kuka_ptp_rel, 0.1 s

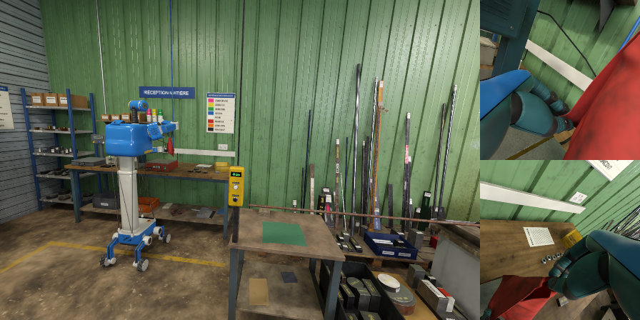R joints 95 34 -72 75 -116 110 -70, 657 -81 432, 0 0 -100, 55 -83 0, 0, tips 15 41 123, 21 54 125, 4 53 124. L joints 36 9 -55 88 -41 -85 153, 647 -25 241, 87 -33 -37, -38 -92 -9, 0, tips 15 -40 125, 24 -49 125, 4 -47 126. Torso joints 800. Base. Camera -1911 -1379 653, 98 13 -18, 14 -99 4

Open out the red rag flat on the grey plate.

R: GRIP(0.6)
